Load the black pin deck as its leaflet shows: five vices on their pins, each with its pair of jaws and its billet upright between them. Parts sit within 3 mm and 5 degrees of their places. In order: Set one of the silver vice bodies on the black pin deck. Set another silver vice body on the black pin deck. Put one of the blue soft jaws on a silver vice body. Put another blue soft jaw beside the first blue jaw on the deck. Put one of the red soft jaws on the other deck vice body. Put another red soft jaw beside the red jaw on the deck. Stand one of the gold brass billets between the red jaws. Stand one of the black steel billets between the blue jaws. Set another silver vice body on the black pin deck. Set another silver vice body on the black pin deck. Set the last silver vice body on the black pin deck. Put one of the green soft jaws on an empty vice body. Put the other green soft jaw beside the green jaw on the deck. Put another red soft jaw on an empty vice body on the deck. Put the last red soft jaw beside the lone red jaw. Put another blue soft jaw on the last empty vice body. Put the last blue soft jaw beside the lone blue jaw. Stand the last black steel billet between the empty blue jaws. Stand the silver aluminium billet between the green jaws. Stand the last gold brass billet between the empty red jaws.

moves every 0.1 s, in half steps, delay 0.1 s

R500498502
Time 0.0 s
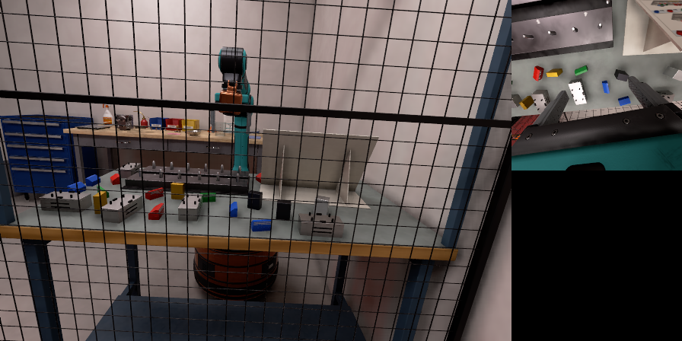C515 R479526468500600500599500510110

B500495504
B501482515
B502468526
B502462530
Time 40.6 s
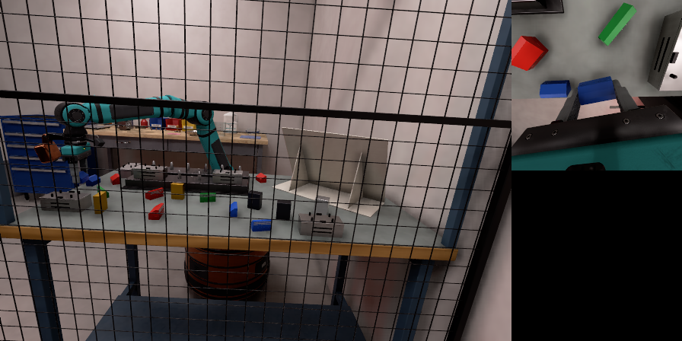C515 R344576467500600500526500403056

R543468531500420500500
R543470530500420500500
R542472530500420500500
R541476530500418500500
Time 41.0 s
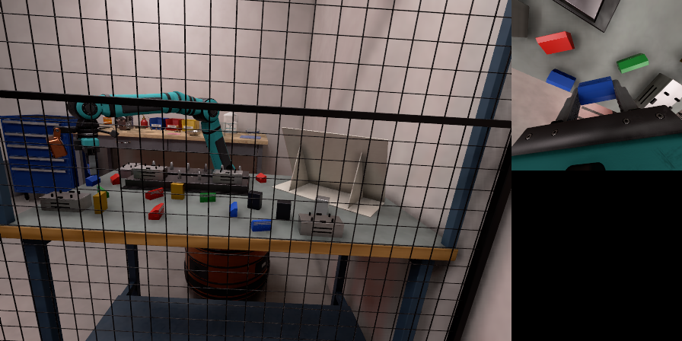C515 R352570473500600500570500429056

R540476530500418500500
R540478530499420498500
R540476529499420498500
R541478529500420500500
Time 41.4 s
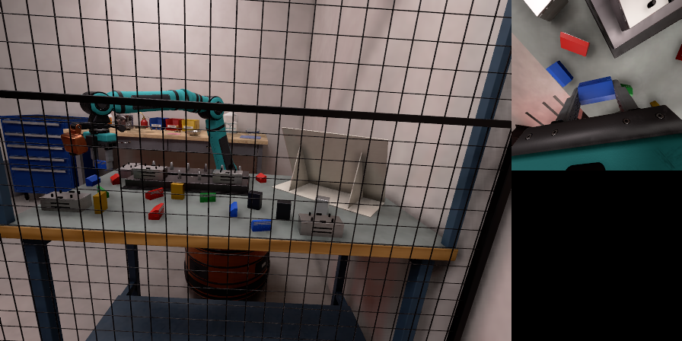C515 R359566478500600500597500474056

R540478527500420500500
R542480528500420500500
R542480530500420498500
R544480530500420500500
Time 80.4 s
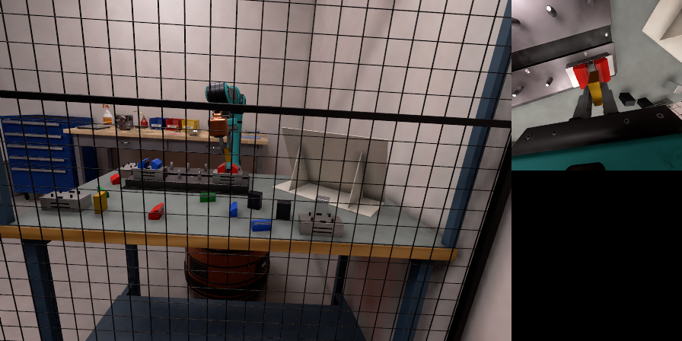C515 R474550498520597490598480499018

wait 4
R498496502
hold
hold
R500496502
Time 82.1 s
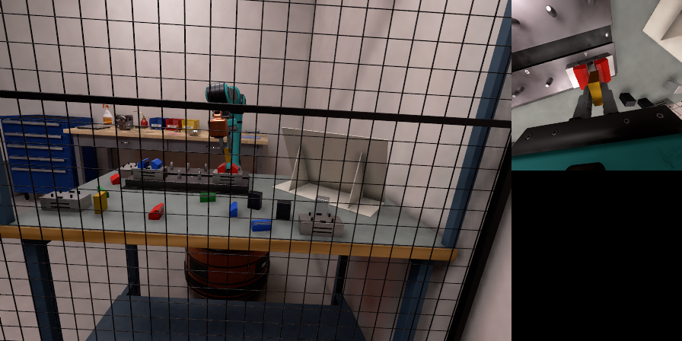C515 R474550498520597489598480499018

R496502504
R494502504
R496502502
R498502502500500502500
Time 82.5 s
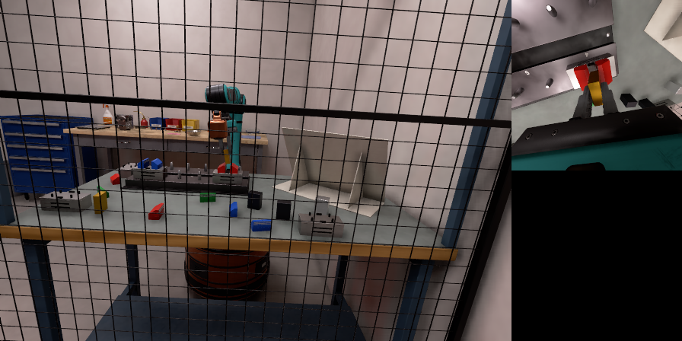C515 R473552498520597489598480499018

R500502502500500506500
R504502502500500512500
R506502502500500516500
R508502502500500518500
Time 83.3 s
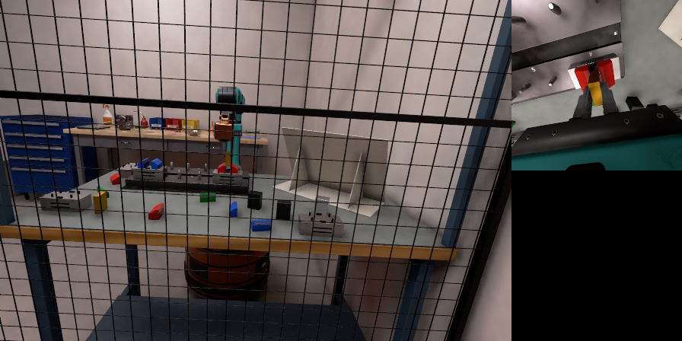C515 R475554498504599489600496499018

R502508504
R500508504
R500508504
R500508502
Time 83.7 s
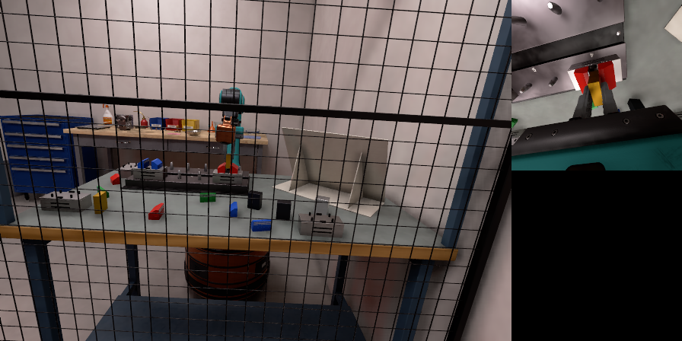C515 R475556498500599490600499499018

R500508502
R500508502
R500504504
R500500506
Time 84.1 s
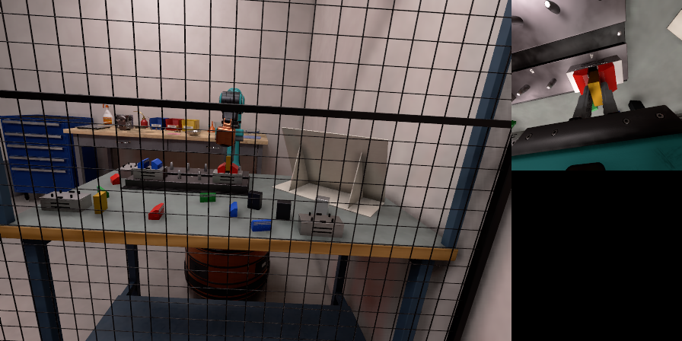C515 R475559498501599490600499499018

R500498508502500500500
R500498506504500500500
R500498504508500500500
R500500500512500500500
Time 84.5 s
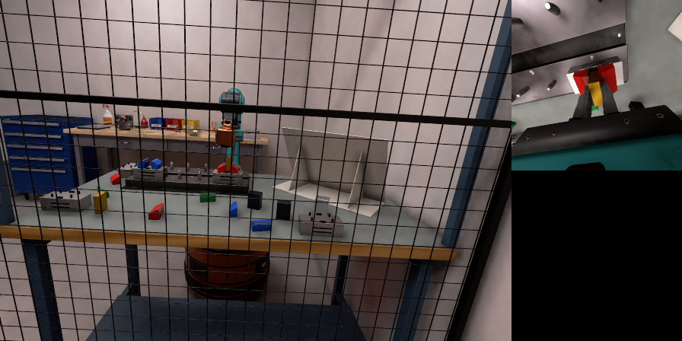C515 R475559499501600491600499499018

R500502498514500500500
R500502498514500500500
R500500498510500500500
hold
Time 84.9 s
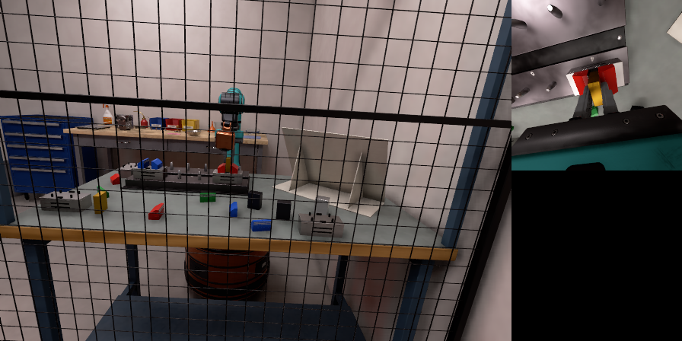C515 R475560498501600499600499499018

R500496502
hold
hold
R500498502500500500514
hold
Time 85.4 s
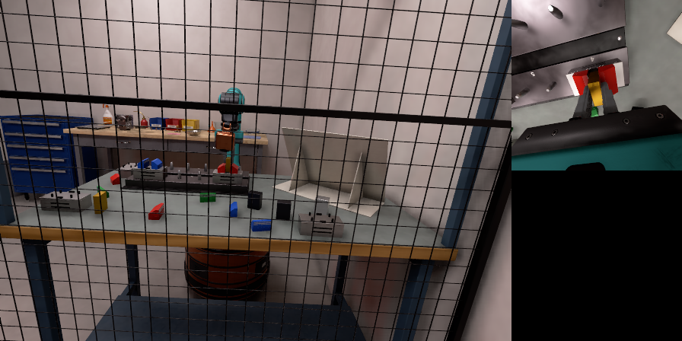C515 R475560498501600500600499499018

hold
hold
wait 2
R500484502
R502468500500498500500
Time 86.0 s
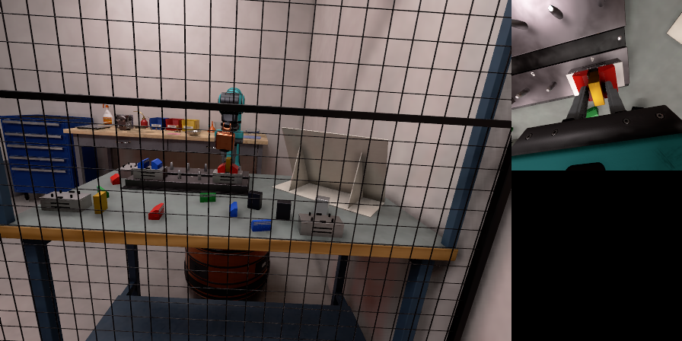C515 R475560498501600500600499499032

R508448488500490500500
R518442472500476500500
R535454443500458500500
R553478417500442500513
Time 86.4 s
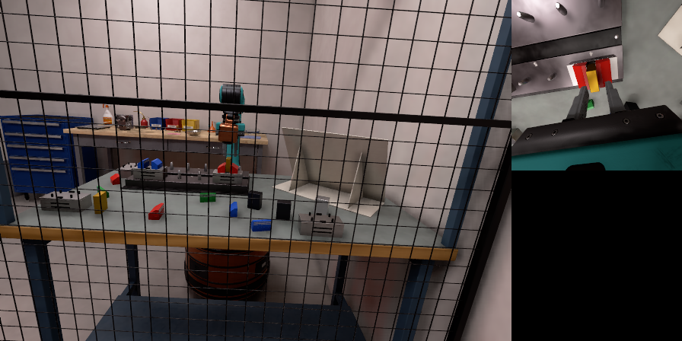C515 R478550493501600500599499513032

R564504398500428500500
R567520392500420500500
R567528393500416500500
R568532393500416500500
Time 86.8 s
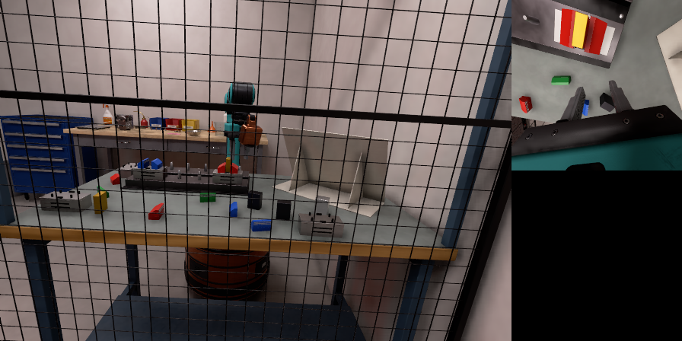C515 R490553473500600501581500558045

R565540396498420499500
R558548401499426499500
R547556421499440498500
R535558443499456498500
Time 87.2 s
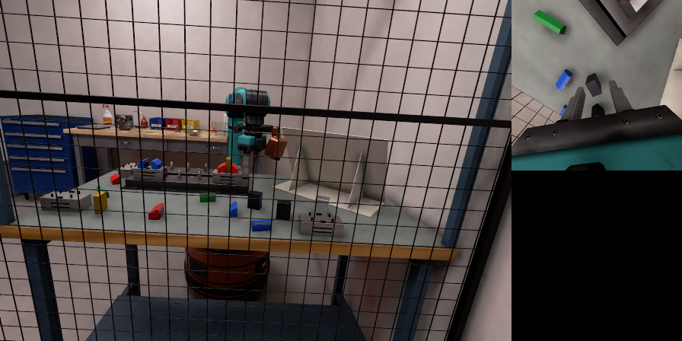C515 R500560457500600500549500587045

R520550472499474498500
R509536490
R500518500
hold
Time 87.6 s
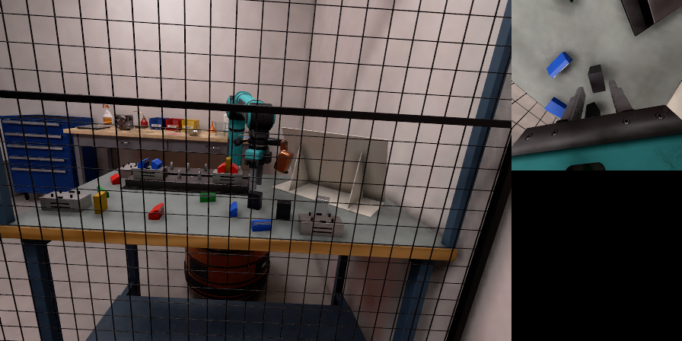C515 R504569451500600500535500594045

hold
R501498502
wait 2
R500508504
R501520504
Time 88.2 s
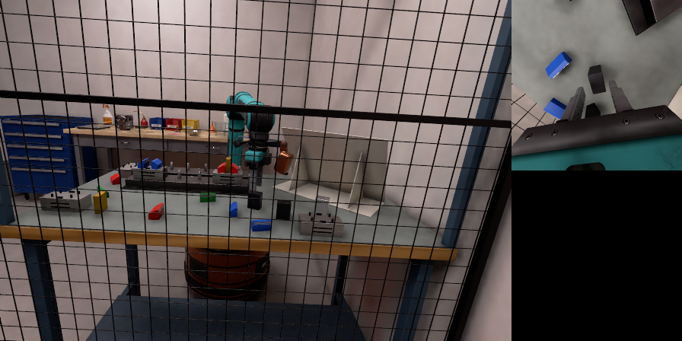C515 R504570451500600500535500594045

R501536504
R501542504
R499538503
R499524503
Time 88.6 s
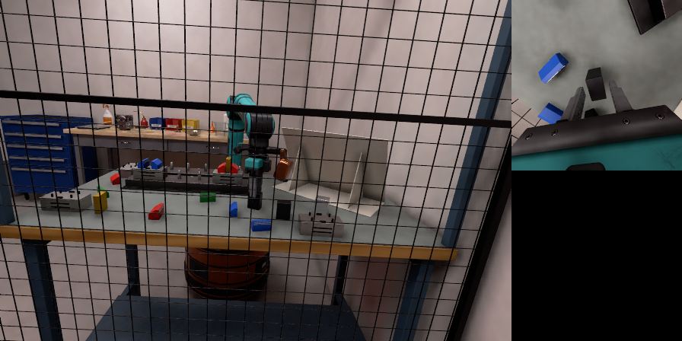C515 R504577451500600500535500594045

R499512503
hold
hold
R500496500500502500460
R500496500500502500460
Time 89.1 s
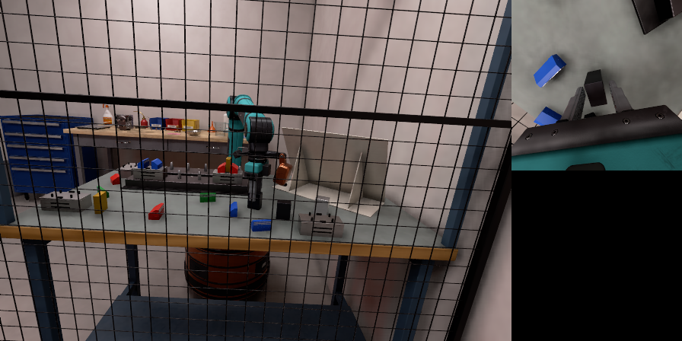C515 R504579452500600500535500594045

R500498500500500500460
R499498503500500500472
hold
hold
hold
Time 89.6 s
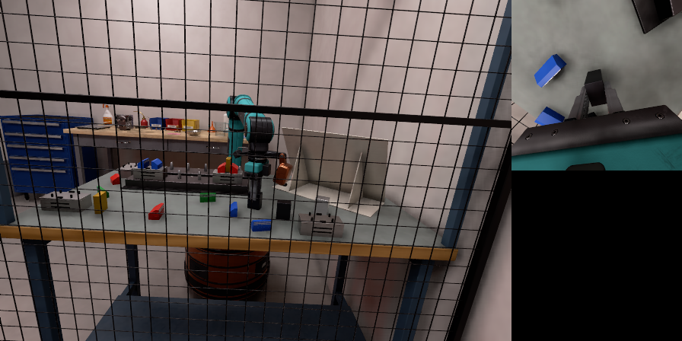C515 R504579451500600500536500593028

hold
R499486503
R497470503500502500500
R479444512500508500500
R455428523501514497500
R426422536502522495500
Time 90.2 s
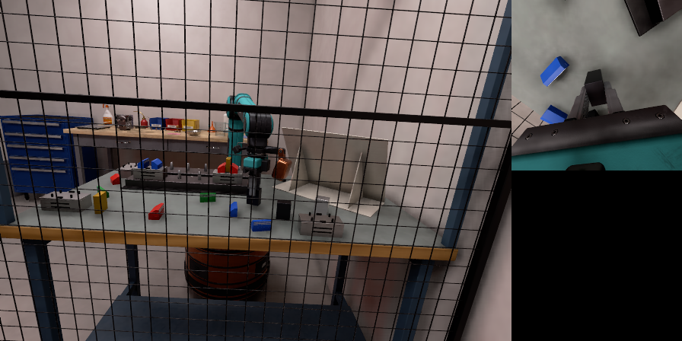C515 R502574452500600501539499592028

R405430543502528495500
R394444548502532495500
R390454552504534495500
R389460553504536495500
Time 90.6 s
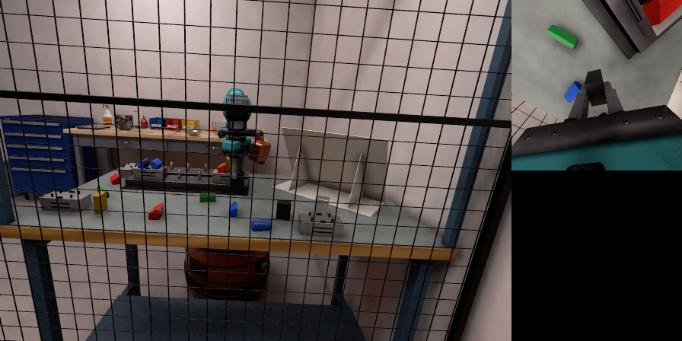C515 R485562460505600502554496584028

R386464553502538496500
R386466553501538494500
R386466549500540494500
R387468548500540494500
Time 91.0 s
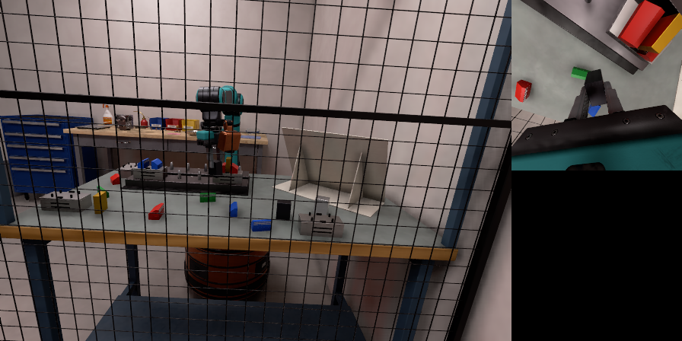C515 R461556471510600501575492566028

R385468548501542496500
R385466550501542496500
R387464550501540496500
R389466549499540495500
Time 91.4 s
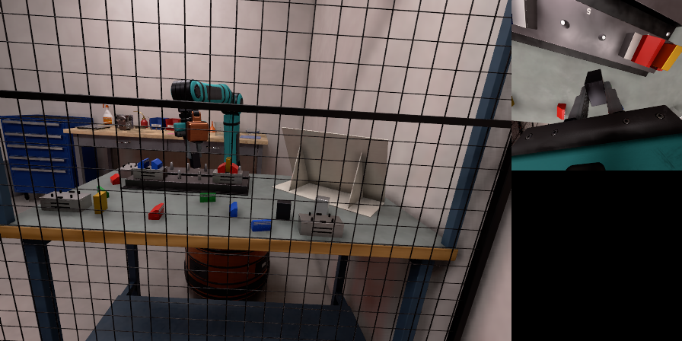C515 R443551478513599499588489547028

R387468549498540495500
R386468550498538495500
R384470549499536496500
R382472551499534496500
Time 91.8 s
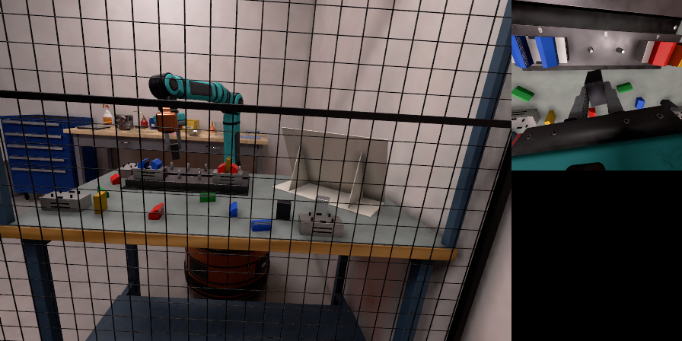C515 R422546487517598494596485524028

R385478551498532498500
R395488548500526500500
R409498540500522500500
R436512528500516500500
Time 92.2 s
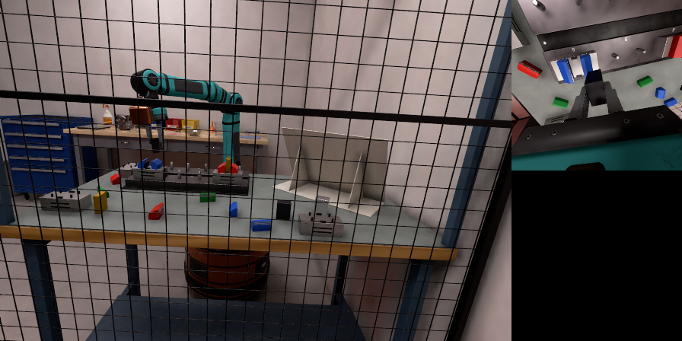C515 R401543496517598490598484505028

R461520517500510500500
R484520510
R496516504
R500510502
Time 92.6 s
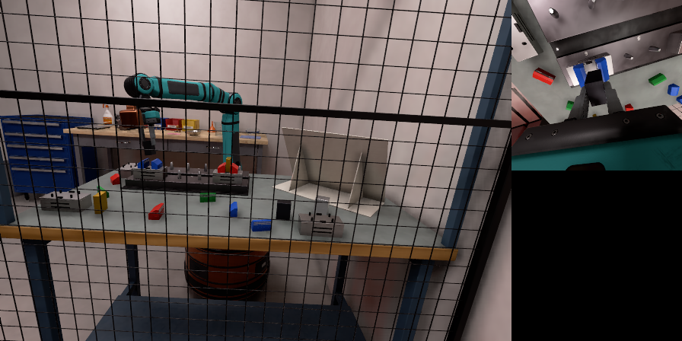C515 R394548498516598490599483499028

R500508502
hold
hold
hold
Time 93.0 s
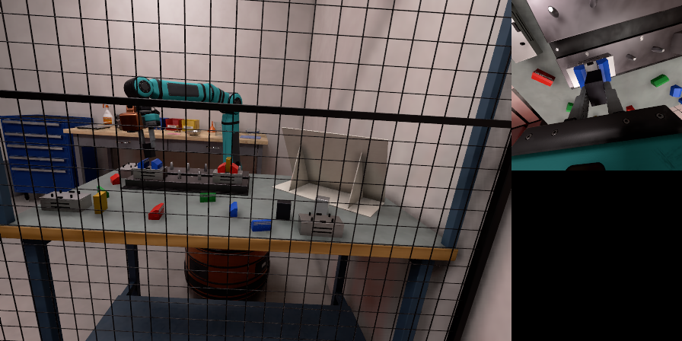C515 R394550498516598490599483499028

hold
hold
R504494504
hold
hold
R502494502
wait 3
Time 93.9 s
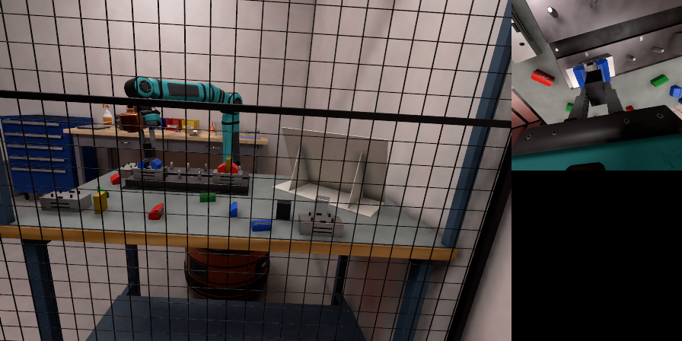C515 R394550498516598490599483499028

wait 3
R500496502
R498498500500502500500
R498500500
R498502500
R498500502
R496500502
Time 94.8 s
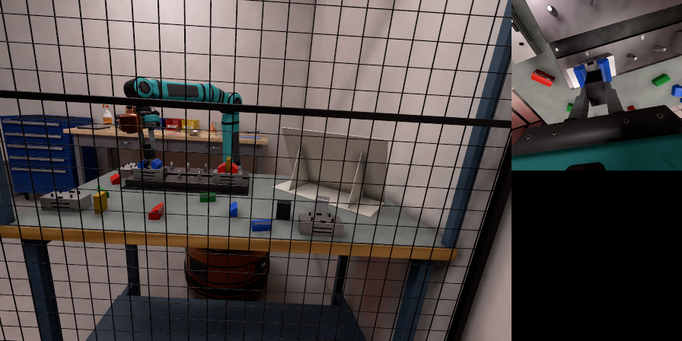C515 R394551498516598490599483498028

R498500502
R498500504500500502500
R500500504500500506500
R504500504500500512500
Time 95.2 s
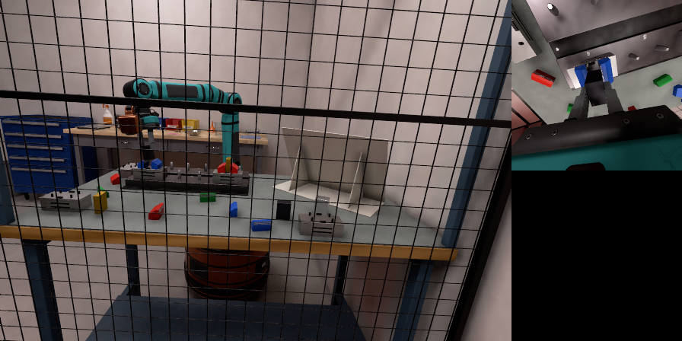C515 R393552498516598490599484499028

R506500504500500516500
R508500502500500518500
R508502502498500516500
R508504502498500514500
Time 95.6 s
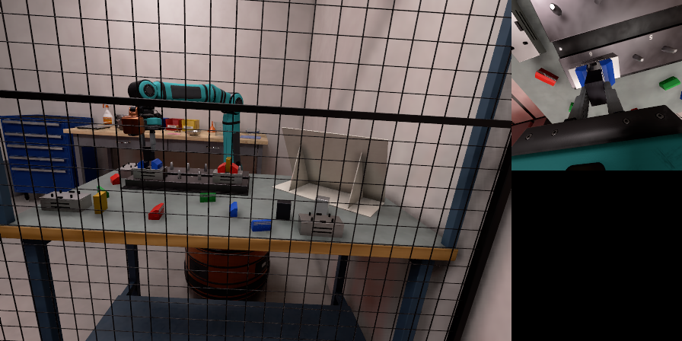C515 R394553498508599490600492499028

R506504504500500510500
R506506504500500506500
R504508502
R502508502
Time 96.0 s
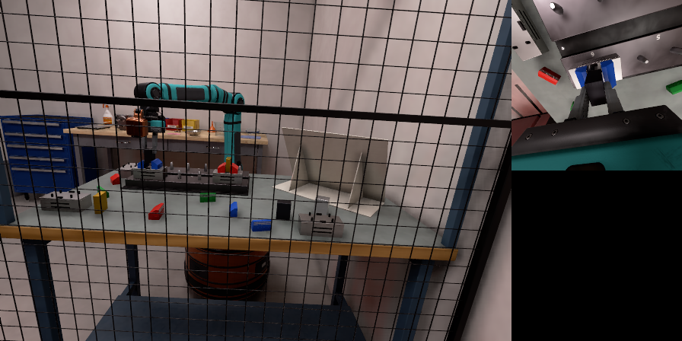C515 R395555498501600490600499499028

R500506502
R500506504
R502506504
R502504504
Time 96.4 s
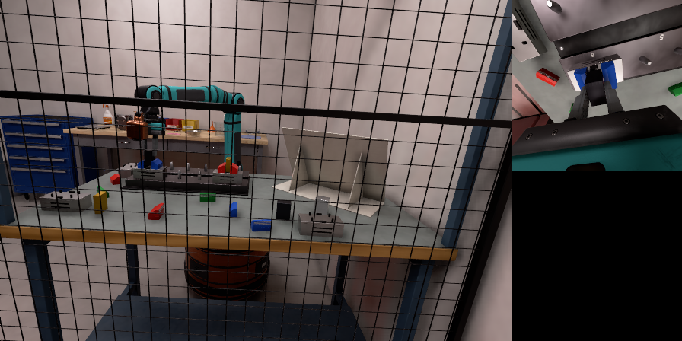C515 R395558498500599490600499499028

R502500506
hold
R502496506502500502500
R502496504506500502500
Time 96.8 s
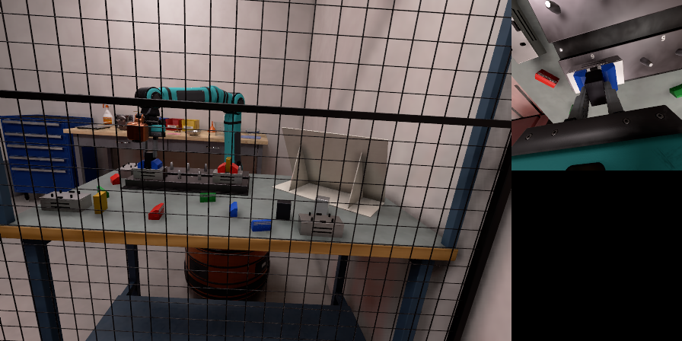C515 R395559498501599490600499499028

R502498502512500500500
R502500498514500500500
R502500498516500500500
R502498498
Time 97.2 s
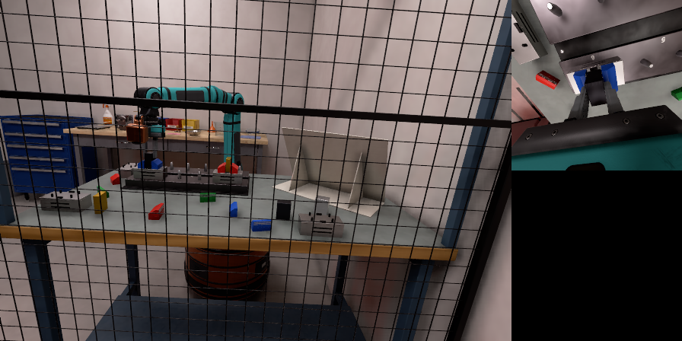C515 R395560498500600497600500499028

hold
hold
R502498502500500500514
hold
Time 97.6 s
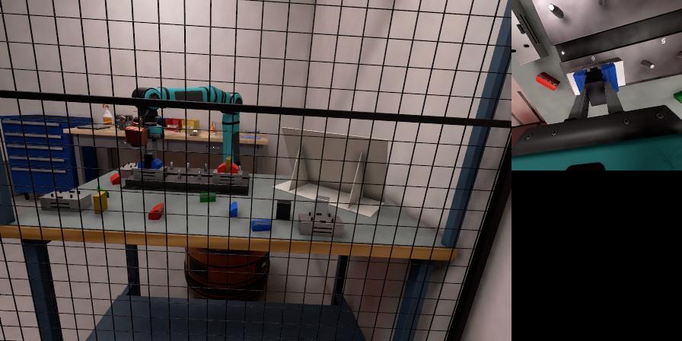C515 R395560498500600500600500499028

hold
hold
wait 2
R500484504
R500470504
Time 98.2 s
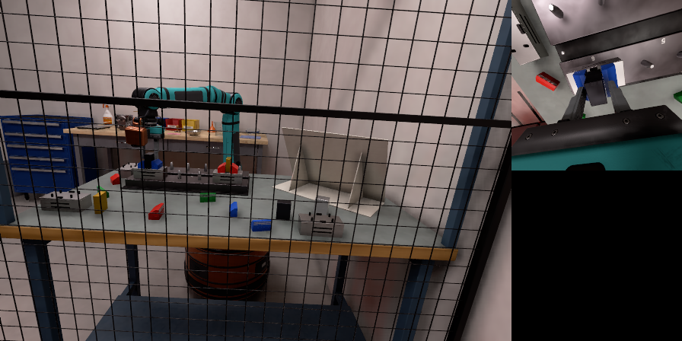C515 R395560498500600500600500499042

R492448510
R478438520500498500500
R452446544
R428466566500496500531
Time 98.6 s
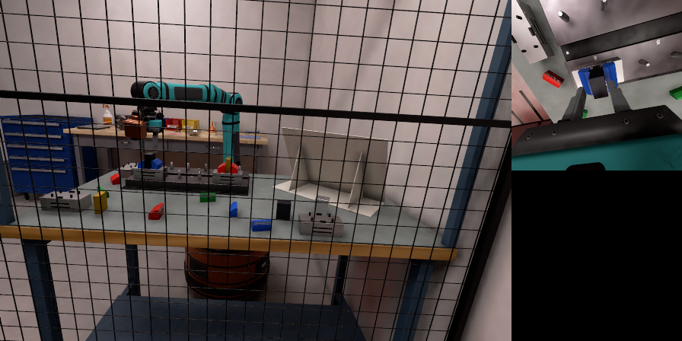C515 R393553499500600500600500499042

R412490580
R408506584500496500500
R409520585500496502500
R411528585500494502500
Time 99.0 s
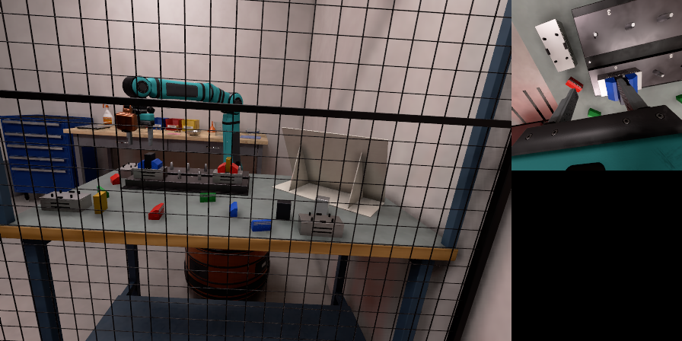C515 R378549512501600500600499501073

R414544580
R424558572502496502500
R444570552
R469570533502498502500
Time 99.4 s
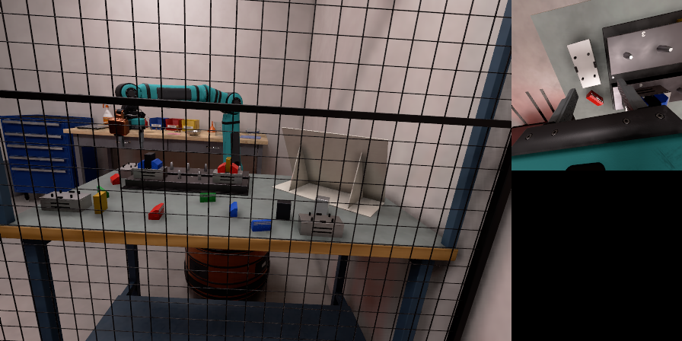C515 R362557526501600499600499504073

R487558515
R498540508
R500518504
hold
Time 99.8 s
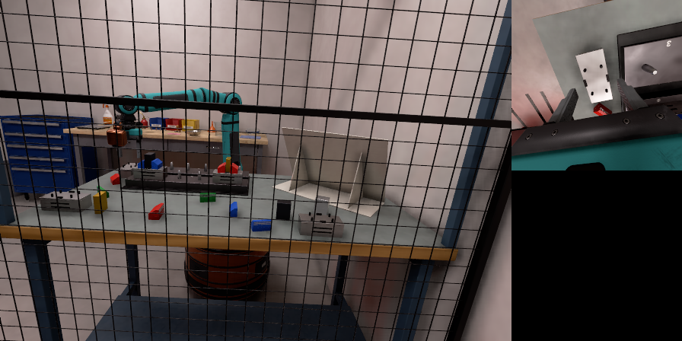C515 R358568530500600500600500505073

hold
R502498502
hold
R502500502
R502508500
R502522498
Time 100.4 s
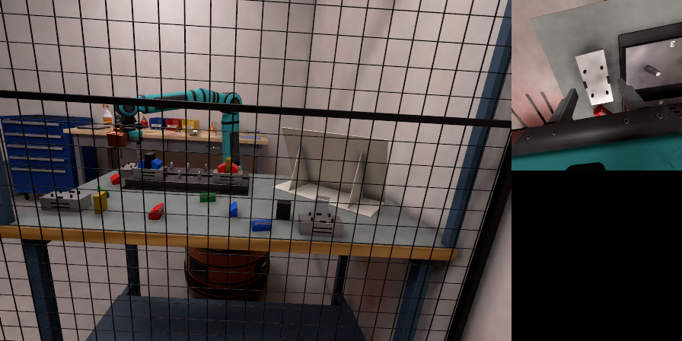C515 R358570530500600500600500505073

R502542498500498500500
R502560498
R502562500
R500554502
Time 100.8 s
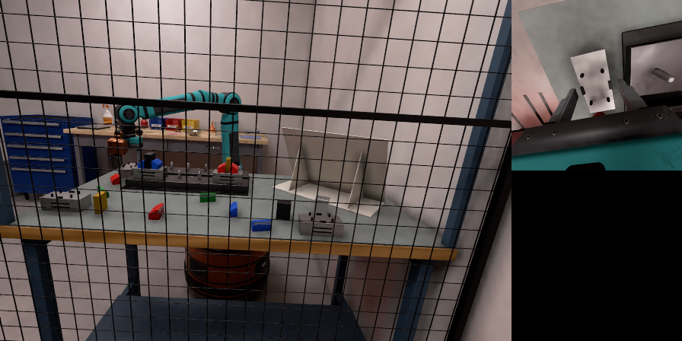C515 R358578529500600501600500506073

R500536502498500500500
R502524502
R502510502
hold
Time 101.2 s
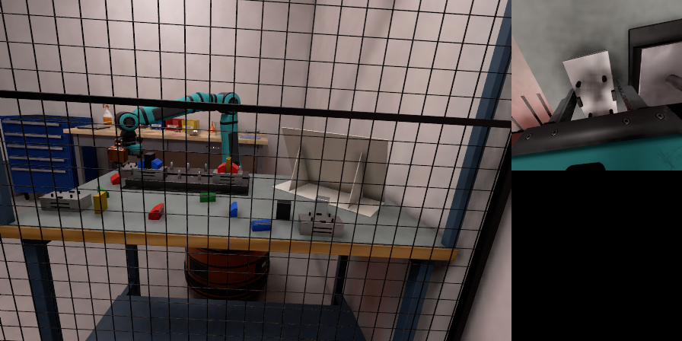C515 R358586529500600500600500506073

hold
R502496502500500500460
R502496502500500500460
R502498502500500500460
